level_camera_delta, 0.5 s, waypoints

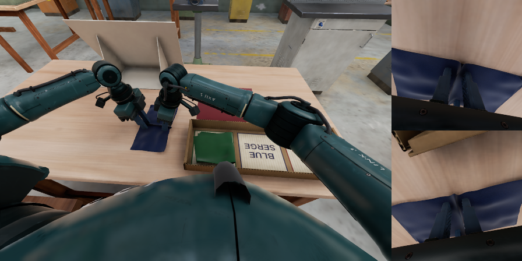R -113 426 360, -26 96 3, -13 0 -99, 19. L -192 426 369, 26 97 -3, 13 0 99, 19. Base. Head 10 52. Camera 442, 0 79 62, 100 0 0

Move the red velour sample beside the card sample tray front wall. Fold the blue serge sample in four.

R501505500499499499492 L499504500500500501493 B500500500 E499500
